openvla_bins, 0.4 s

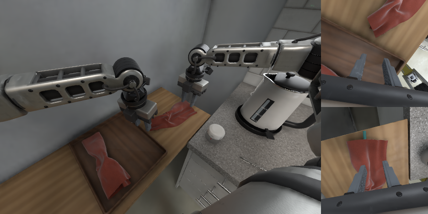R 126 -25 548, -3 73 69, 72 49 -49, 36. L -63 64 429, 5 66 75, 87 34 -36, 37. Base. Head -22 45. Camera 445, 0 -71 -71

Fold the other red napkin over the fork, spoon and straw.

146 130 135 128 127 129 74 157 125 152 134 156 153 75 128 128 128 128 128
